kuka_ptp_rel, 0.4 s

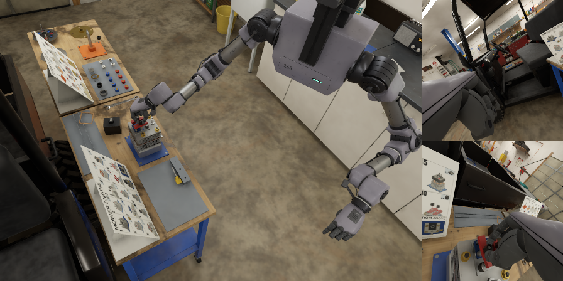R joints -1 33 96 -2 -82 73, 428 -551 218, 0 0 -100, 38 -93 0, 2, tips 14 34 124, 21 58 125, 5 45 63, -12 43 56, -28 40 51. L joints -25 42 124 23 -36 24, 436 359 280, 32 -14 -94, -94 9 -34, 0, tips 21 -44 80, 20 -47 125, 5 -44 74, -11 -40 66, -27 -37 60. Torso joints 676. Base. Camera 1036 167 1256, -55 -30 -78, -57 81 9

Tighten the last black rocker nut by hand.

R: PTP_REL {A1 7.36, A2 -5.09, A3 -6.67, A4 -6.88, A5 -11.06, A6 12.14}
R: GRIP(0.0)
R: SET_thumb({thumb_x -0.2, thumb_y -0.9, thumb_z -0.3})
